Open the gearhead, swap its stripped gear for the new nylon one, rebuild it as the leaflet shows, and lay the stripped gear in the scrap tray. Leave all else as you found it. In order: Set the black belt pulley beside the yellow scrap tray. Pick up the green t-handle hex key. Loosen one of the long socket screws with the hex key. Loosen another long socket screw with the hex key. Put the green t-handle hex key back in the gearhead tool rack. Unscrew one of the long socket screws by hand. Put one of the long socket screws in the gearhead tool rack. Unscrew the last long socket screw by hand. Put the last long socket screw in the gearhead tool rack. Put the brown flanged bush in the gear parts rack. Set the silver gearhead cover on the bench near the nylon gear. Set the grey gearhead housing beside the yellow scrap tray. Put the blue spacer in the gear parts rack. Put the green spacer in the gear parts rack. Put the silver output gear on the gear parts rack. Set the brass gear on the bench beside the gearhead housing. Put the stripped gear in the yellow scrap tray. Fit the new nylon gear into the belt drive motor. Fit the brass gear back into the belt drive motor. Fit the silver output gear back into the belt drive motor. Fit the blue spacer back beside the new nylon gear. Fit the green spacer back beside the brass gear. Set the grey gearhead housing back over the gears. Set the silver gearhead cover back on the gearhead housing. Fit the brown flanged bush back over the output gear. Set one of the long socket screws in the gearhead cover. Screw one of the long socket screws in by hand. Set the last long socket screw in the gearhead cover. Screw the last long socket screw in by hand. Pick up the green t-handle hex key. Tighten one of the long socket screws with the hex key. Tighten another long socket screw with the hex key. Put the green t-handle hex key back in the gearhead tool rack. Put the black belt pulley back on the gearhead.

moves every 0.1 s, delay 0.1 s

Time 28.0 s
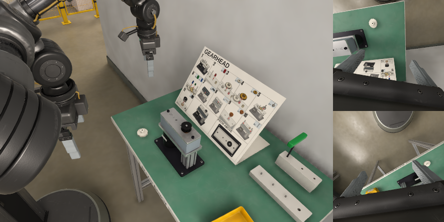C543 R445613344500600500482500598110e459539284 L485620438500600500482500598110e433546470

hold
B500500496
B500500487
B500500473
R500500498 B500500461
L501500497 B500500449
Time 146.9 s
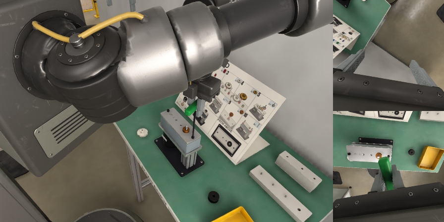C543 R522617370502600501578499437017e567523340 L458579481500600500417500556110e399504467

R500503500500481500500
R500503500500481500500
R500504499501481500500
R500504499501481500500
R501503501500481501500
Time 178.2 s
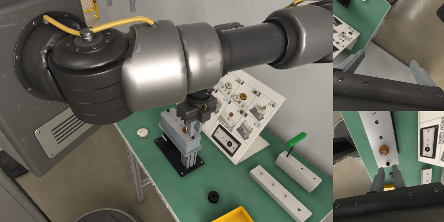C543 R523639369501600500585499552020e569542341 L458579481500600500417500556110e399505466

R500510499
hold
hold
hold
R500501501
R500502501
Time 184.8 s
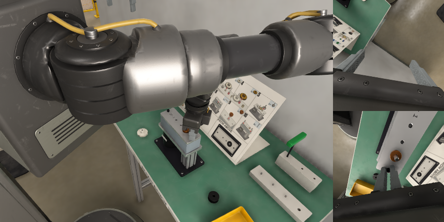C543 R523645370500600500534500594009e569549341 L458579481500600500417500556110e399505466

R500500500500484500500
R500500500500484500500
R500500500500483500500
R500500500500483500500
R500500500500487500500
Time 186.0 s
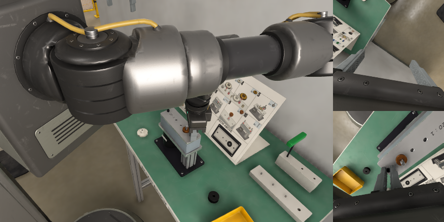C543 R523645370500600500497500600009e569549341 L458579481500600500417500556110e399505466

hold
hold
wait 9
R500500500500507500500
R500500500500519500500
R500500500500529500500
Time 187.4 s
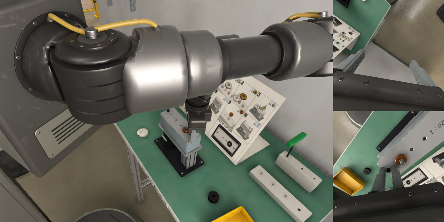C543 R523645370500600500503500600016e569549341 L458579481500600500417500556110e399505466

R500500500500533500500
R500500500500534500500
R500500499500534500500
R500500499500534500500
R499500500500534500500
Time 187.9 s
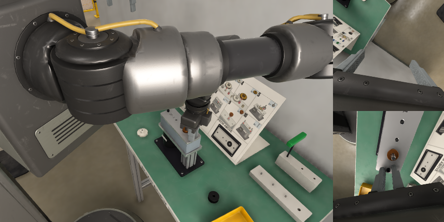C543 R523645370500600500556500583016e569550340 L458579481500600500417500556110e399505466

R499499500500533500500
R500499500500533500500
R500500500500533500500
R500500500500533499500
R500500500500533499500
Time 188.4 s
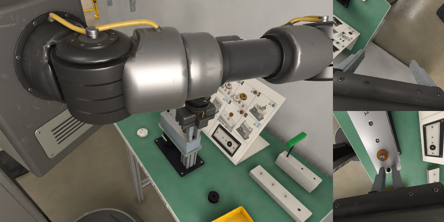C543 R523645370500600500592500538016e569551340 L458579481500600500417500556110e399505466

R500500500500534500500
R500500501501534500500
R500500500500534500500
R500500499500533500500
R500500500500534500500
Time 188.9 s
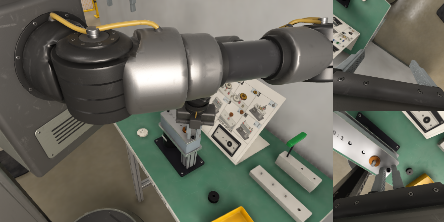C543 R523645370500600500598500481016e569552340 L458579481500600500417500556110e399505466

R500500500500533500500
R500500500500534500500
R500500499500533500500
R500500499500533500500
R500499500500533500500
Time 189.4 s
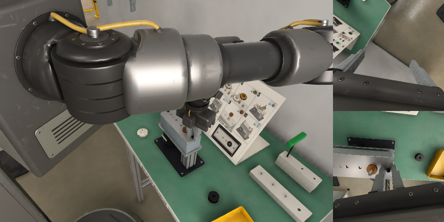C543 R523645370500600500572500430016e569553340 L458579481500600500417500556110e399505466

R500499500500533500500
R500500500500534500500
R499500500500534500500
R499500501500534500500
R499500501500526500500
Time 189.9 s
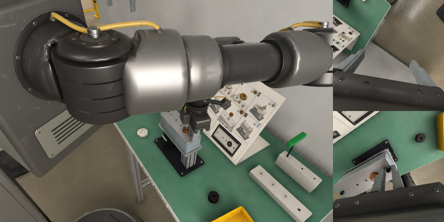C543 R523645370500600500521500402016e569553339 L458579481500600500417500556110e399505466

R500500500500514500500
hold
hold
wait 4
R500500500500500500497
R500500500500500500497
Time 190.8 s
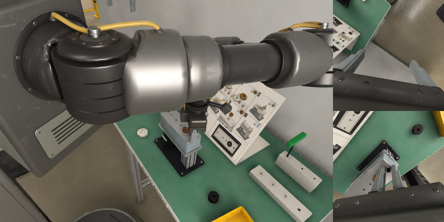C543 R523645370500600500504500400016e569554339 L458579481500600500417500556110e399505466

hold
R500500500500500500497
hold
R500500500500500500497
hold
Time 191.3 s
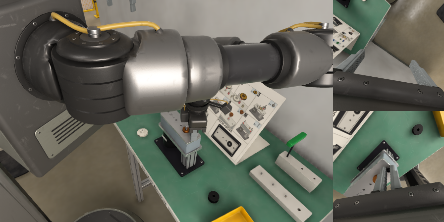C543 R523645370500600500504500400010e569554339 L458579481500600500417500556110e399505466

hold
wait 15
R500500500500491499500
R499500500500476499500
R499500500500464500500
R499500500500459500500
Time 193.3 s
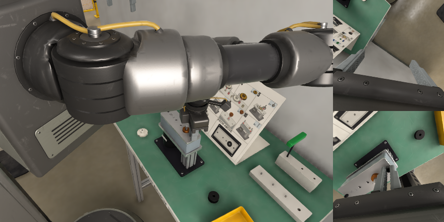C543 R523645370501600500524500403009e569554340 L458579481500600500417500556110e399505466

R500500500500458500500
R500499500500458500500
R500499500500458500500
R500499500500458500500
R500499500500458500500
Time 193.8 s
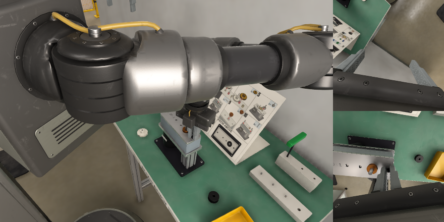C543 R523645370501600500582500443009e569555339 L458579481500600500417500556110e399505466

R500499500500458500500
R500499500500458500500
R500499500500458500500
R500499500500458500500
R500500500500458500500
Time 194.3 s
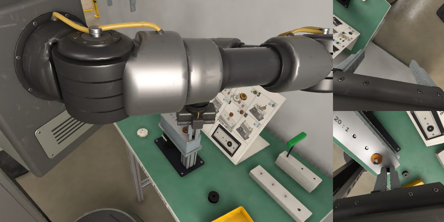C543 R523645370500600501599500512009e569556338 L458579481500600500417500556110e399505466

R500500500500458500500
R500500499500458500500
R500500499500457500500
R500500499500457500500
R500500499499458499500
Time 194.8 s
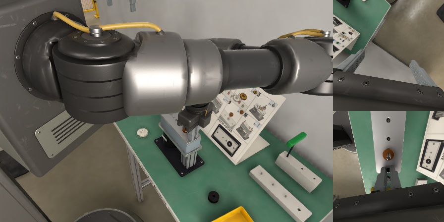C543 R523645370500600501566500575009e569556337 L458579481500600500417500556110e399505466

R500500499500458499500
R500500500500458500500
R500500500500459500500
R500500500500458500500
R500500500500458500500
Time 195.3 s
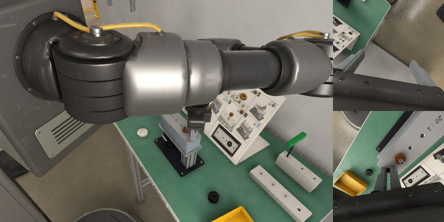C543 R523645370500600501499499600009e569557337 L458579481500600500417500556110e399505466

R500500500499467500500
R500500500499482500500
R500500500500494500500
hold
hold
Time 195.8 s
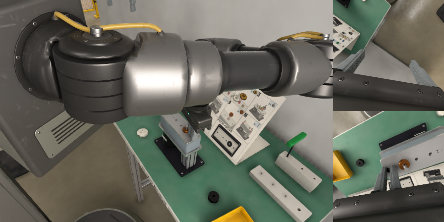C543 R523644370500600500462500593009e569558337 L458579481500600500417500556110e399505466

R500500500500500500500
hold
R500499500
Re500494502
R500500500e500500500
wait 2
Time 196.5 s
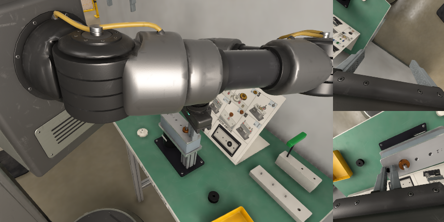C543 R523645370500600500462500593009e569557337 L458579481500600500417500556110e399504466

hold
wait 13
R500500500500500500507
hold
hold
hold
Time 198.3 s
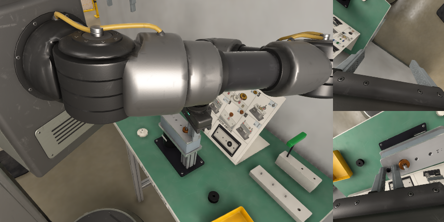C543 R523645370500600500462500593016e569558337 L458579481500600500417500556110e399505466

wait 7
R500500500500504500500
R500500500500515500500
R500500500500527500500
R500500500500532500500
R500500500500534500500
